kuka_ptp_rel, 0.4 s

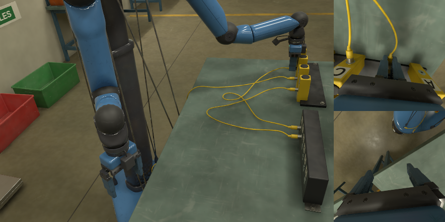R joints 33 -5 120 0 -115 -33, 338 -383 890, 0 0 -100, 0 100 0, 94. L joints 49 26 72 0 -98 -25, 419 600 855, 0 0 -100, -41 91 0, 13. Torso joints 714. Base. Camera 885 -717 1530, -59 58 -55, 74 66 -10

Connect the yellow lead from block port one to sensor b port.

R: PTP_REL {A1 0.07, A2 -0.05, A3 0.07, A4 0.02, A5 0.00, A6 -0.06}
L: PTP_REL {A1 0.09, A2 -0.12, A3 0.33, A4 0.00, A5 -0.08, A6 -0.03}
L: GRIP(32.4)
